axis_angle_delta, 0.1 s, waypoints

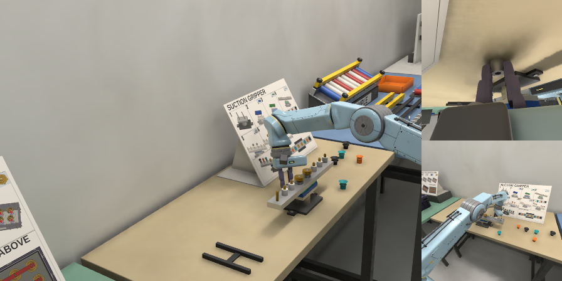R 716 -76 20, -24 24 -94, -71 -71 0, 16. Base. Camera 28 1241 715, 56 -76 -34, -81 -58 -5

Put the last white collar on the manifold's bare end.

position: 0.0 0.0 2.0; gripper: 0.0
base: 0.0 0.0 0.0
